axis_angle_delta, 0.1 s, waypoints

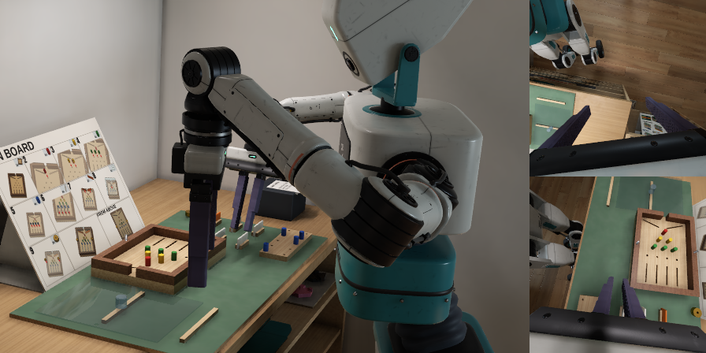R 324 -359 92, 14 36 -92, 94 -35 1, 20. L 359 361 289, 0 0 -100, 0 100 0, 128. Base. Camera 280 1494 733, 0 -96 -27, -100 -2 7

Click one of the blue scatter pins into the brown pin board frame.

right position: -5.4 -3.1 -1.0; rotation: 0.00 0.27 0.96 0.9
left position: 0.1 0.0 -0.1; rotation: 0.86 -0.50 -0.08 0.1
base: 0.0 0.0 0.0
